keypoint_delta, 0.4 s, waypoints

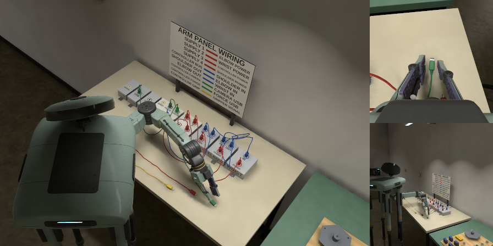R 212 1525 928, 44 77 -47, -73 0 -68, 28. Base. Camera 1586, 4 74 67, 100 -6 0

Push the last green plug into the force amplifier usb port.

R498534504497500494495500497 B500500500
